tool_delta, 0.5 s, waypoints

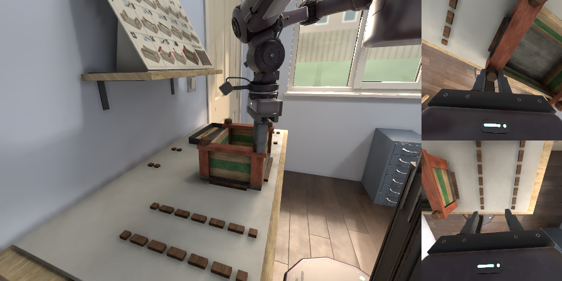R 236 126 855, 0 100 0, 29 0 96, 60. L 119 185 466, 0 100 0, -2 0 100, 26. Camera 323, -1 34 94, 100 3 0

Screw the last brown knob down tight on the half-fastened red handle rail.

R500500500 L500499500500500566474
